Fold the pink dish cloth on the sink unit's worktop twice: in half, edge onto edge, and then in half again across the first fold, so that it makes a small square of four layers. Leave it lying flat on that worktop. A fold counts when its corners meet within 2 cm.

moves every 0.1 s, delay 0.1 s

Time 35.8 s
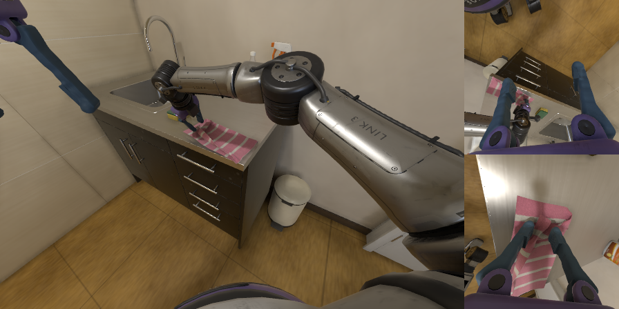C542 R464581386507594534561469573042e527526322 L435524299500600500403500475100e379487246

R499511500479500518500
R494508495487500511500
R488504489
R484501484
R484500483501500500495
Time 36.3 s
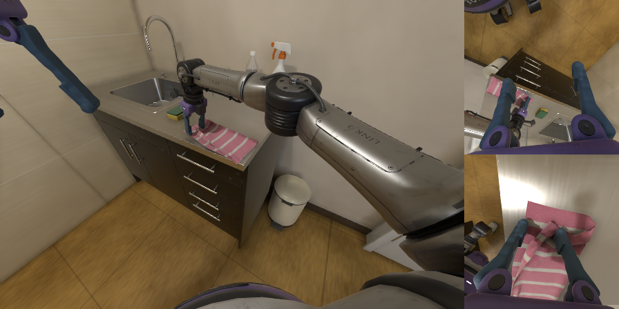C542 R461585383487599511565500576048e527531323 L435524299500600500403500475100e379487246

R486500484
R488499486500500500480
R490499488
R493498491
R495490494
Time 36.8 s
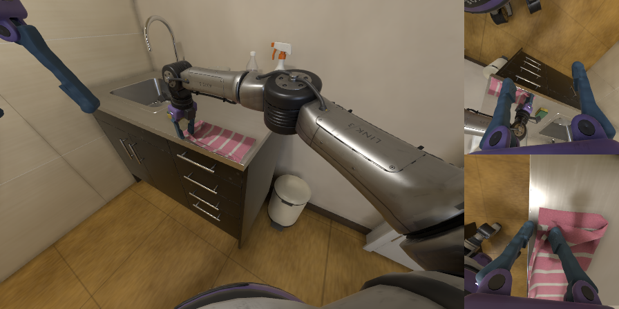C542 R454585375487598511565500576028e527530322 L435524299500600500403500475100e379487246

R498480497
R505476498499500499500
R515475500497500497507
R526477501496500495500
R534478501495500494509
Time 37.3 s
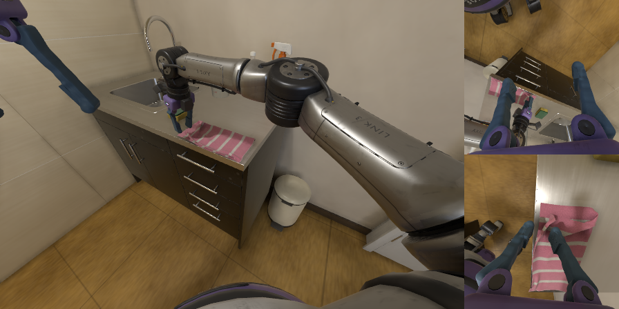C542 R457573374490599509565500576035e529523322 L435524299500600500403500475100e379487246

R538483500494500494500
R537487500495500494500
R530492500496500496500
R522495500497500497500
R512499500
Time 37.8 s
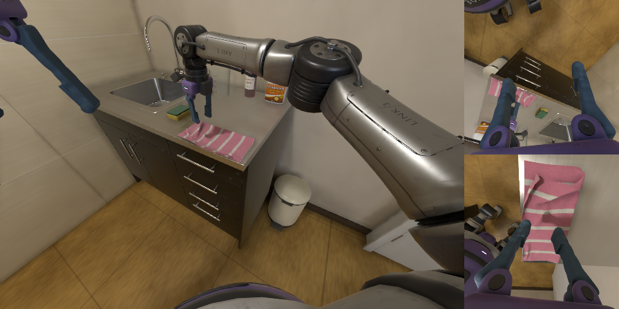C542 R476566374499600501565500576039e540519325 L435524299500600500403500475100e379487246

R503500500
hold
hold
R511494500500500500503 L504502510500498500500
R523488500500500500508 L509505521500494499491
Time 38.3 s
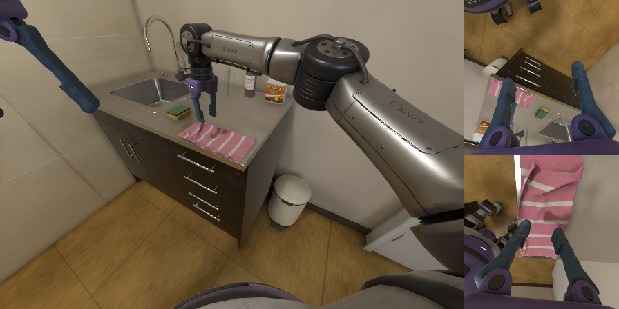C542 R479565374500600500565500576039e543518326 L436525301500600500403500474100e380487247

R534485501 L516509533500488496500e516497521
R541485500500500500515 L519511540500482494482e519498524
R546486500 L519513544500476493500e519501526
R549488500499500500513 L520514545500472492490e519502525
R550490500 L519514543500470491500
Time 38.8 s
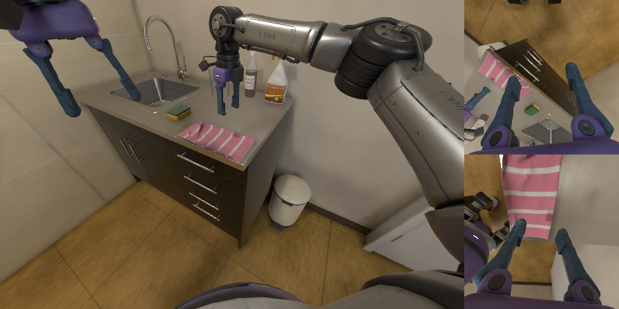C542 R502557374500600500565500576062e566513326 L446531323511599501420509440072e390487260

R549491500500500500508 L518515541501469491490
R549492500 L517515539501469491500
R550493500499500499509 L516514537501469491490
R550494500 L516515536501469491500e514503513
R550495500500500500507 L516516535501469490491e514503512
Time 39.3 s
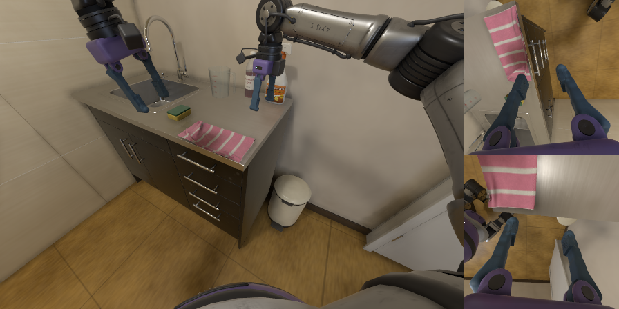C542 R530553374500600500565500576079e589513322 L455539344523597511469518407052e398490271

R550496500500500500500e534500485 L516516534501469490500
R550496500499500499507 L515516534501469491490
R549496500 L515517535500469491500
R550496500500500500505 L515519535500469491490
R549497500 L516520535501468491500
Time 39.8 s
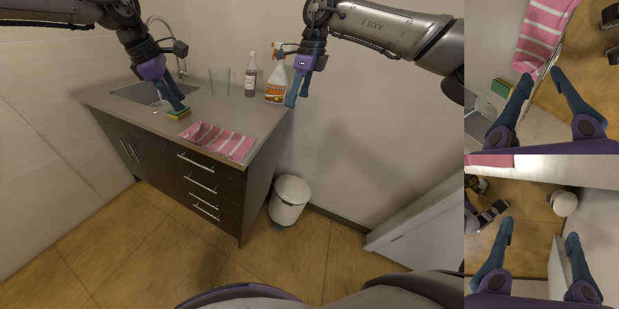C542 R558550374500600500565500576098e607515313 L464549363529592526529518406022e408494279

R545497500 L516522536501469491491
R536498500 L517525538501469491500
R526499500 L517529539501470491495
R514499500 L516532537501473492500
L514533532501477493500e526530519
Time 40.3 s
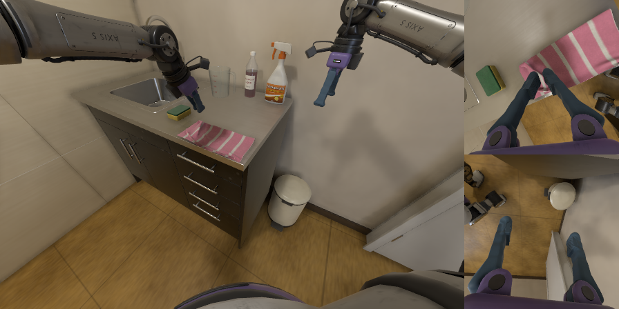C542 R575549373499600500564500577098e615518308 L473563383524588542576510436007e424503289

R500500500 L510531523501484495500e515530515
L506526513501491497500e507523510
L503514506501496499500e502513505
L500505502501498500503e500504501
L499500500500499500503e500499500
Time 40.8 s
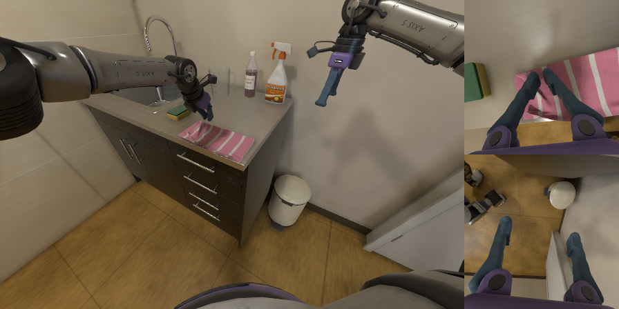C542 R575550374500600500564500576098e615518308 L476574390520586546586506450007e429513294

L500500499500500500503
hold
L500500500500500500497
hold
hold
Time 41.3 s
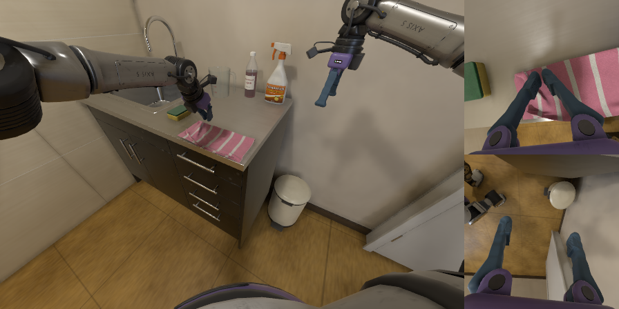C542 R575550373500600500564500576098e615518308 L476574390521586546586506450003e429513294

hold
L500514500
L500526500
L500525500
L499517501
L500511500
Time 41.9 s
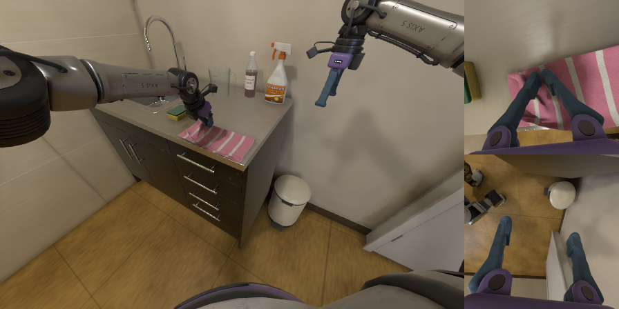C542 R575550373500600500564500576098e615518308 L476583390521586546586506450003e429518295

L499506500500500500514
L496502502
L493500504500500500531
L492500505
L492502504500500500519
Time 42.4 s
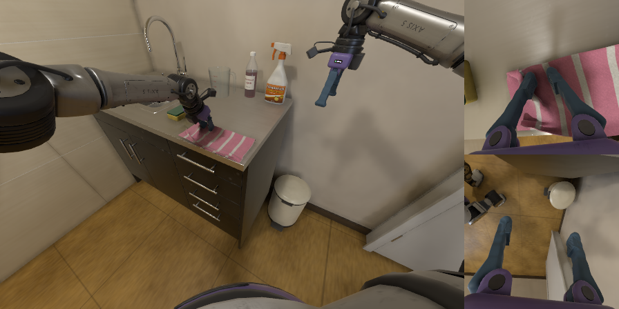C542 R575550374500600500564500576098e615518308 L474585391521586546586506450034e428520296

L491502505
L492502505500501500520
L492502505
L492502504500500501520
L492502504
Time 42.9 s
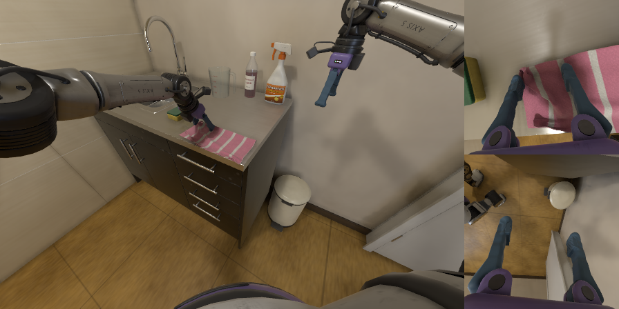C542 R575550373500600500564500576098e615518308 L469585394521586546586506450073e426522296

L492501505
L494500504
L497499502
L498498501500500500500
L497495502
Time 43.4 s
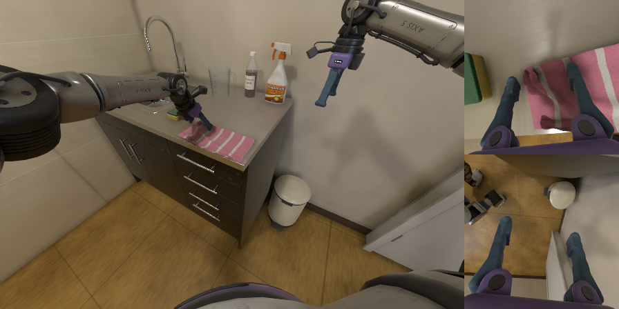C542 R575550373500600500564500576098e615518308 L466584395521586546586506450085e426523296

L497489502
L497483502
L498475501
L500472500
L500482500
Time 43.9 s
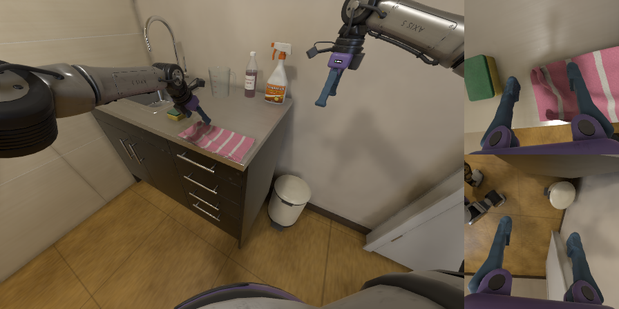C542 R575550373500600500564500576098e615518308 L465575396521586546586506450085e426519295

hold
hold
hold
R490501501 L495492495499500500497
R478502501500499501495 L488484489498500501492
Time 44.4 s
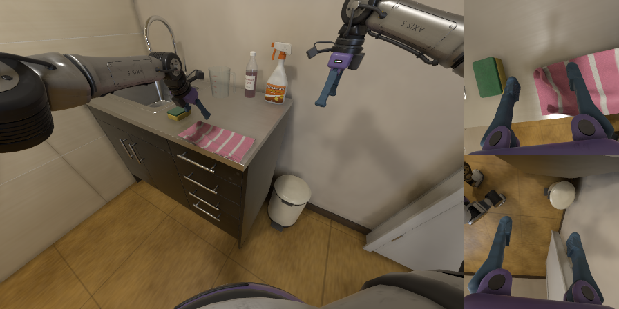C542 R575550374500600500565500576098e614517308 L465572396521587546586506450085e426517295

R465502502501497502500 L480479482498500501500
R458503503502496503486e484495510 L475479476496500501491
R453504503503495504500 L471480472495500501500
R451504503503495505490 L469483470494500501491
R450505503503494506500 L467485469494500502500
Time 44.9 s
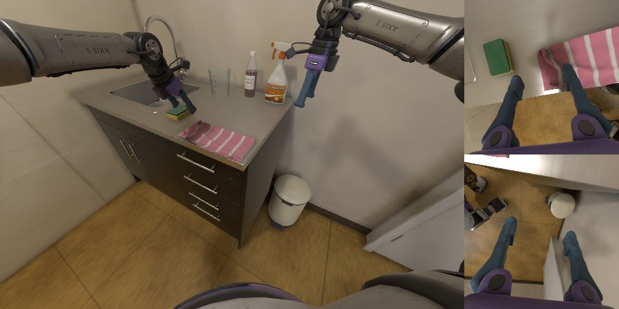C542 R553551375495600503559501581080e605516315 L452561384519589541586505450065e410504286

R450505503504493507490 L467488468493500502492
R451505503504492507500 L467490468493500502500
R451505503504492507488 L466491468493500502493
R451506503504492508500 L466493468493500502500e476488477
R451506503504492508489 L466494468494500502494
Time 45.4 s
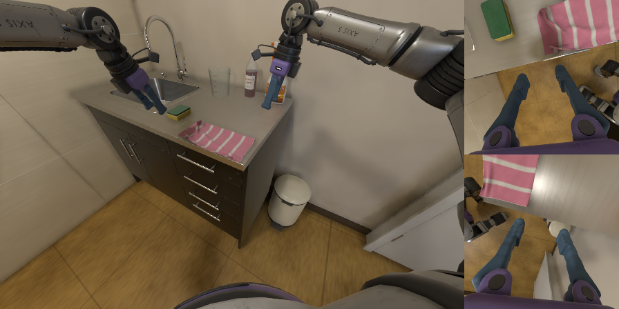C542 R525554377482598508547502588052e593517321 L434555366516594530586502450045e395497274

R451507503504492508500 L468494469495500502500
R451507504504492508489e476504509 L470496472495500501500
R451507504504492507500 L476497477496500501500
R452508503504492507490 L483498483
R452509503504493507500 L491499491
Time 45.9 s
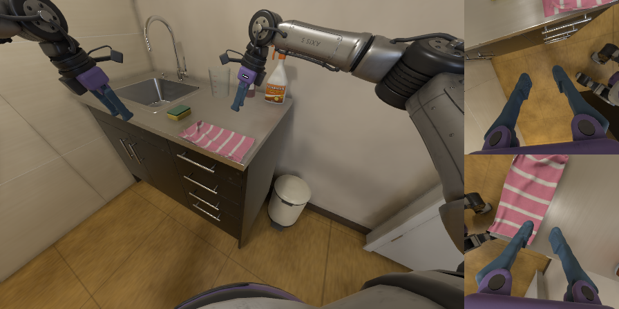C542 R498558378467594510532501595025e579520327 L418552352513596523586500450039e384495262

R452510504504493507492 L497500498499500500500
R452512504504493507500
R453514503504494506496
R456517503503495505500
R461520503502496504500
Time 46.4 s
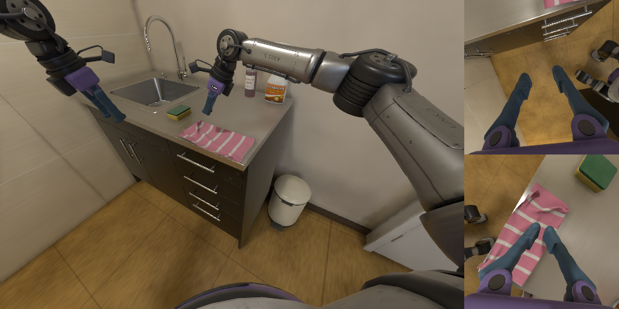C542 R471565380455589511520498598006e560527330 L417552350513596523586500450039e383495262

R472522503502498503500
R484521502502499502500
R494513501
hold
hold
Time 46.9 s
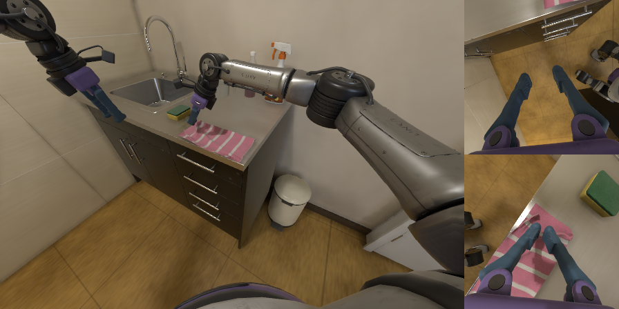C542 R460574381451587511517497599006e554532330 L417552350513596523586500450039e383495262

hold
hold
R503513498500497500500
R505525496500495500500
R504526498
R502519500
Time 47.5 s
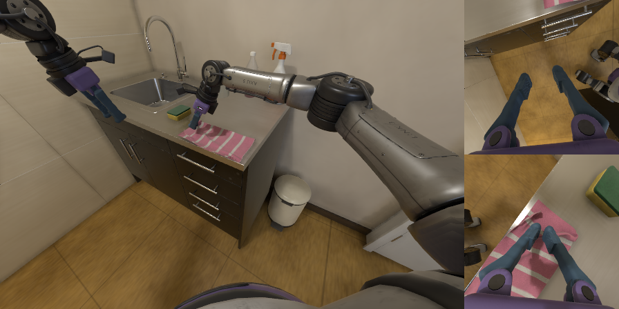C542 R462581380451587509513496599006e556536330 L417552350513596523586500450039e383495262

R500512500
R500507500500500500514
R500502504
R501500507500500500530
R501500508
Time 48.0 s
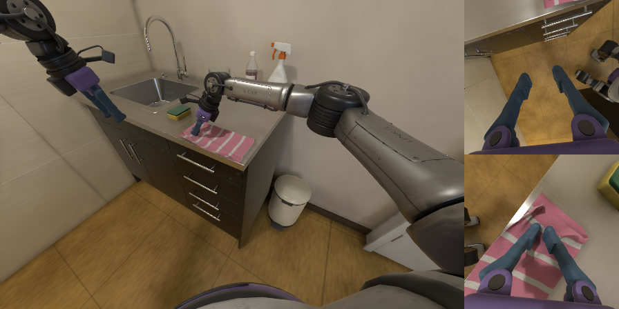C542 R462585381451586510513496599021e555538330 L417552350513596523586500450039e383495262

R501501508500500500517
R501501510 L500500500
R501501509500500500517
R501501509
R501501509500500499517
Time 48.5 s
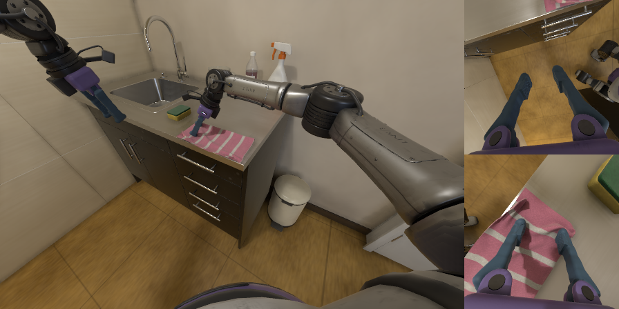C542 R463585386450586509513497599067e552538330 L417552350513596523586500450039e383495262

R501502509
R501502508500500500517
R502502509
R501502508
R500501505
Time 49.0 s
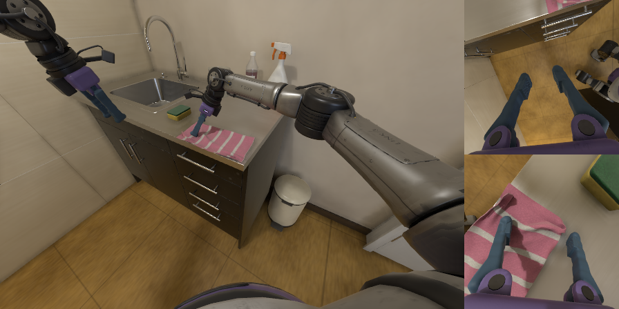C542 R463585391451587509512497599098e547539329 L417552350513596523586500450039e383495262

R500499503
R500493501
R500485501
R500477500
R499474500
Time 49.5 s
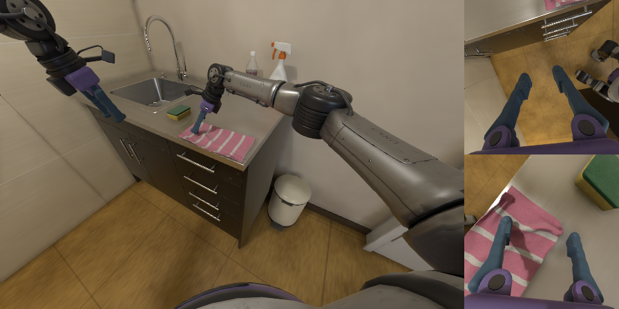C542 R464581392451587509513497599098e547536329 L417552350513596523586500450039e383495262

R499483500
hold
hold
hold
R496500495498506497479
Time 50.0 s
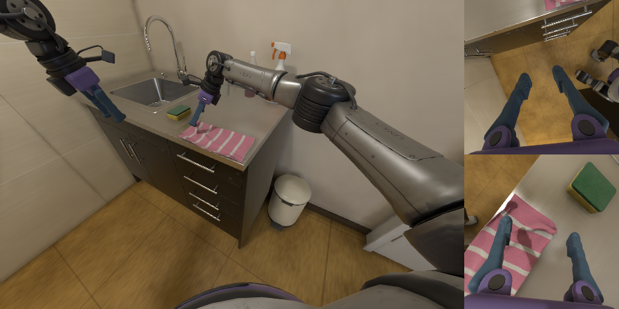C542 R463575392451587509513497599098e546534329 L417552350513596523586500450039e383495262

R493500491496512494460
R491500490496515493460
R493501492495515493460
R493501492495515493465
R493503492495515493460
